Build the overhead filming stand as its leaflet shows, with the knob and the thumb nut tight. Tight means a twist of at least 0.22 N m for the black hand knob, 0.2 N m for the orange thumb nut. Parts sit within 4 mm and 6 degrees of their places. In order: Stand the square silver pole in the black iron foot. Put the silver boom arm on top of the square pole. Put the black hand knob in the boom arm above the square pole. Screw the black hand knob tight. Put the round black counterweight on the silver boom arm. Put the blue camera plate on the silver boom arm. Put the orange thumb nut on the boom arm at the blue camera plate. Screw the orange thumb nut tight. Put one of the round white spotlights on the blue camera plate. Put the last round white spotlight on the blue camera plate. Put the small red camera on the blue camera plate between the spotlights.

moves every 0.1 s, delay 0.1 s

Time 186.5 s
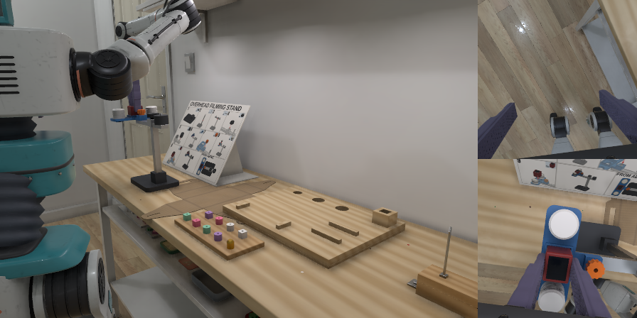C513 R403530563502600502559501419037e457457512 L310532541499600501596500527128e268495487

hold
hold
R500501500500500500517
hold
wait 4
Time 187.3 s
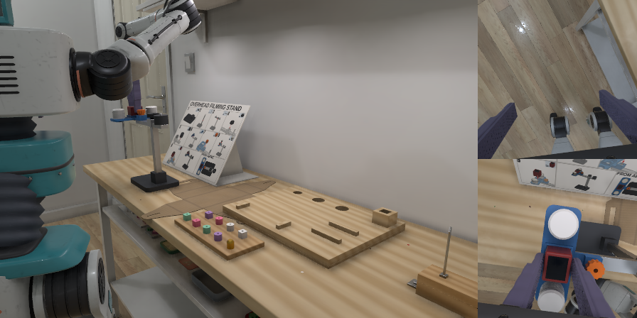C513 R403530563502600502559500419054e457457512 L310532541499600501596500527128e268495487

hold
hold
hold
R500483499
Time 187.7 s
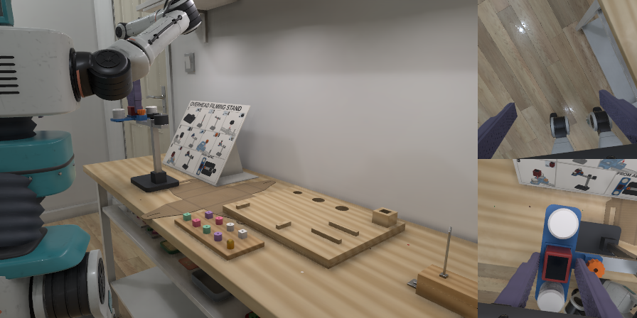C513 R403530563502600502559501419054e457457512 L310532541499600501596500527128e268495487

R500466498500500500540
R500457498500500500540
R500458499500500500540
R500467500500500500540
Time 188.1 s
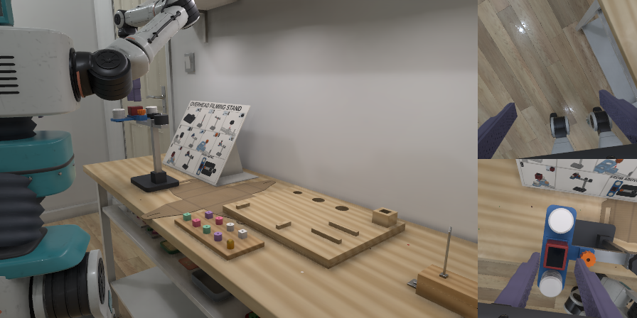C513 R403515563502600502559501419067e455452508 L310532541499600501596500527128e268495487

R500479500500500499523
R500490500
hold
hold
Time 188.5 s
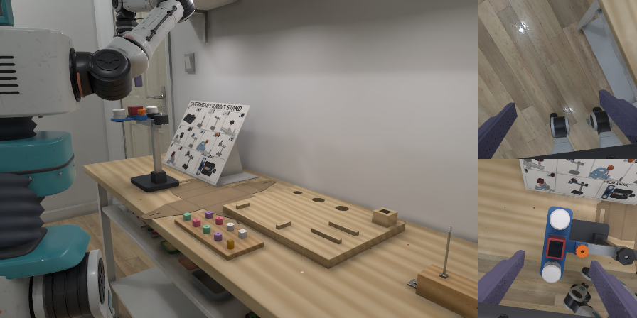C513 R403507562502600502559501420101e453450508 L310532541499600501596500527128e268495487

hold
hold
hold
hold
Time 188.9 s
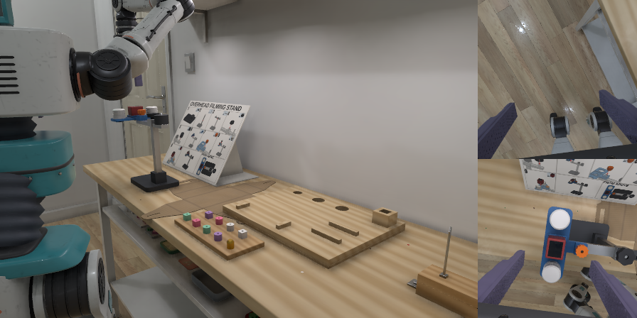C513 R403507563502600502559501420101e453450508 L310532541499600501596500527128e268495487

hold
hold
hold
hold
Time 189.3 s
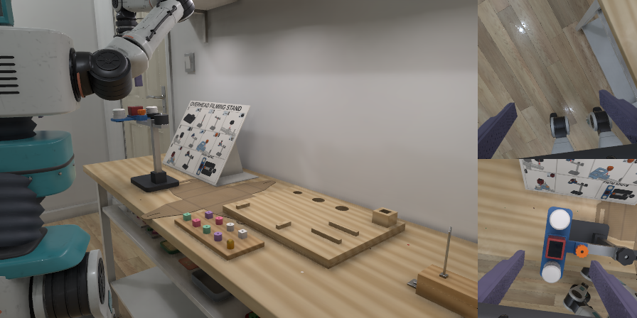C513 R403507563502600502559500420101e453450508 L310532541499600501596500527128e268495487

done
